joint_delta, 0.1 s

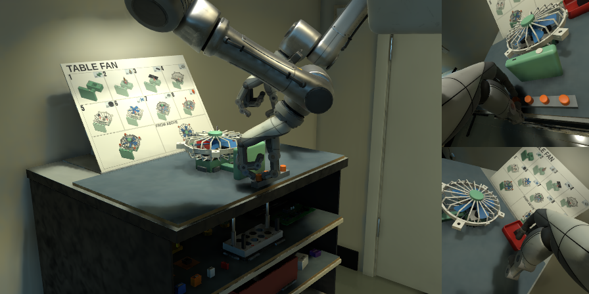R joints 80 57 -122 99 9 -13 93, 647 -196 113, 0 1 -100, 79 61 1, 22, tips 15 24 122, 17 78 123, 7 47 80, -11 44 71. L joints 74 13 -117 112 44 -96 167, 449 -4 26, 0 0 -100, -80 -60 0, 3, tips 17 -36 122, 19 -64 124, 7 -47 80, -10 -43 71. Torso joints 836. Camera -245 675 346, 75 -62 -25, -64 -77 -2

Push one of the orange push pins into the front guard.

R500500500500500500500501t500500500m500500500r500500500 L500500500500500500500498t500499500i500501499m500500500r500500500
